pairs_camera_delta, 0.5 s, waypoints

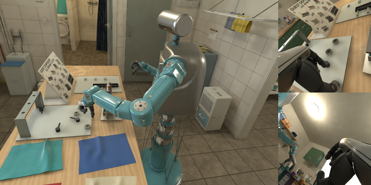R -64 -174 1377, -54 67 -51, -13 -66 -74, 22, tips 17 21 106, 17 72 108, 6 44 74. L -300 125 1014, 4 81 59, 85 29 -44, 32, tips 15 -15 124, 15 -79 125, 6 -43 74. Base. Camera 740, 8 -87 -49

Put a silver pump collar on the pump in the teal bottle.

R: position x=+0 y=+0 z=+0 grip=+1 thumb thumb_x=+0 thumb_y=+0 thumb_z=+0 index index_x=+0 index_y=+0 index_z=+0 middle middle_x=+0 middle_y=+0 middle_z=+0 | L: position x=-8 y=+39 z=+7 rotation rx=-6.1 ry=-6.7 rz=+3.4 grip=+7 thumb thumb_x=+0 thumb_y=+5 thumb_z=+0 index index_x=+0 index_y=-4 index_z=+0 middle middle_x=+0 middle_y=+0 middle_z=+0 | base forward=+0 left=+0 turn_left=+0.0
